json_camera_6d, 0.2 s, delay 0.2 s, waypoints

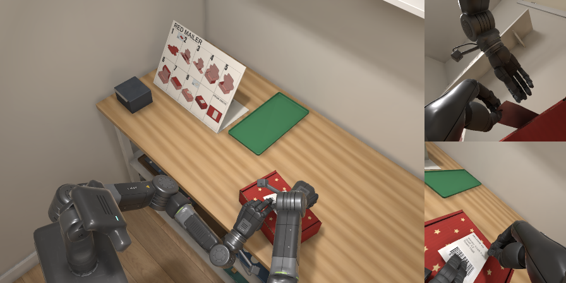R 263 194 1268, 1 53 85, 61 -67 42, 0, tips 14 56 119, 21 47 124, 4 51 125, -12 51 122, -28 53 109. L 189 206 1273, 65 -42 63, -17 72 67, 0, tips 15 -42 123, 24 -52 125, 6 -54 125, -10 -43 56, -22 -42 51. Base. Camera 2045, -1 -63 -78
{"right": {"position": [0.263, 0.194, 1.268], "rotation": [-0.792, -0.513, 0.331, 0.610, -0.672, 0.420], "gripper": 0.000, "thumb": [0.014, 0.056, 0.119], "index": [0.021, 0.047, 0.124], "middle": [0.004, 0.051, 0.125], "ring": [-0.012, 0.051, 0.122], "little": [-0.028, 0.053, 0.109]}, "left": {"position": [0.189, 0.206, 1.273], "rotation": [0.736, 0.548, -0.398, -0.173, 0.721, 0.671], "gripper": 0.000, "thumb": [0.015, -0.042, 0.123], "index": [0.024, -0.052, 0.125], "middle": [0.006, -0.054, 0.125], "ring": [-0.010, -0.043, 0.056], "little": [-0.022, -0.042, 0.051]}, "base": [0.000, 0.000, 0.000]}

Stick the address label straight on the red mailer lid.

{"right": {"position": [0.255, 0.176, 1.306], "rotation": [-0.787, -0.511, 0.345, 0.617, -0.648, 0.448], "gripper": 0.000, "thumb": [0.018, 0.074, 0.108], "index": [0.019, 0.032, 0.117], "middle": [0.005, 0.043, 0.120], "ring": [-0.012, 0.052, 0.122], "little": [-0.028, 0.052, 0.109]}, "left": {"position": [0.186, 0.210, 1.277], "rotation": [0.736, 0.548, -0.398, -0.174, 0.721, 0.671], "gripper": 0.000, "thumb": [0.016, -0.053, 0.119], "index": [0.022, -0.046, 0.123], "middle": [0.006, -0.049, 0.122], "ring": [-0.010, -0.042, 0.056], "little": [-0.021, -0.041, 0.053]}, "base": [0.000, -0.001, -0.001]}
